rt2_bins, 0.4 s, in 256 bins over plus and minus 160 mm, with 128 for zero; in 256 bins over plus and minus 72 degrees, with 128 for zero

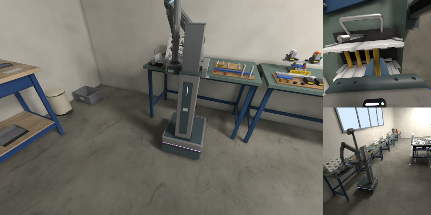R 348 250 95, 0 1 -100, -100 9 0, 15. Base. Camera -1295 -133 569, 78 26 -57, 31 -95 0

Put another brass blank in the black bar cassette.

0 127 128 94 128 128 128 255 128 128 128
